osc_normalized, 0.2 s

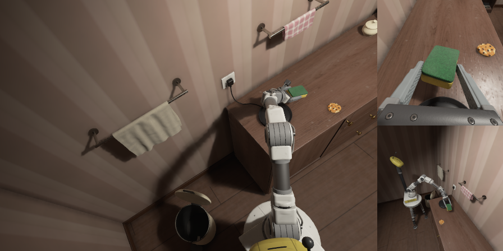R 512 -511 901, 8 -81 -57, -99 -3 -10, 68. Camera -9 171 1973, 55 -8 -83, -48 -85 -23

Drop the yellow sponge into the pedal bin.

[-0.057, 0.366, -0.022, 0.091, -0.034, -0.056, -0.03]
